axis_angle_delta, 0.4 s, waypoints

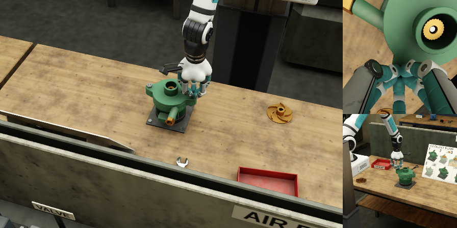R 528 -119 140, 0 0 -100, -92 40 0, 6, tips 0 -9 145, 11 -2 144, 6 10 145, -8 9 145, -11 -4 144. Base. Camera 1416 53 1090, -62 -17 -76, -27 96 1

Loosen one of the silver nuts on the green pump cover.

position: 0.1 0.0 -0.4; rotation: -0.09 0.28 -0.96 1.0; gripper: 0.5; thumb: 0.0 -0.4 0.0; index: 0.1 -0.2 -0.1; middle: 0.1 0.0 -0.1; ring: 0.1 0.1 -0.1; little: -0.1 0.0 -0.1
